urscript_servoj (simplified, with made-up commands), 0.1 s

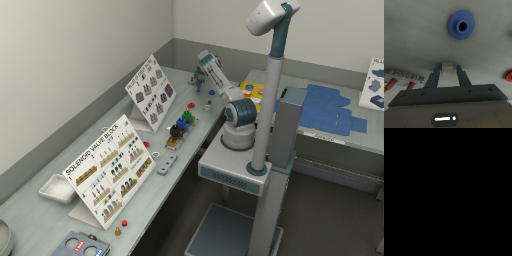R joints 42 77 -35 44 48 68 83, 510 -549 23, 15 8 -99, -44 90 1, 42. Torso joints 610. Base. Camera -262 1230 1148, 33 -73 -60, -91 -42 1
servoj([0.7288, 1.3516, -0.6131, 0.7617, 0.8398, 1.1871, 1.4458])
rq_move(158)
set_torso([0.610])
set_base([0.000, 0.000, 0.0000])

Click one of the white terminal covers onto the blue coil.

servoj([0.7301, 1.3560, -0.6116, 0.7570, 0.8406, 1.1838, 1.4475])
set_base([0.000, 0.000, -0.0003])
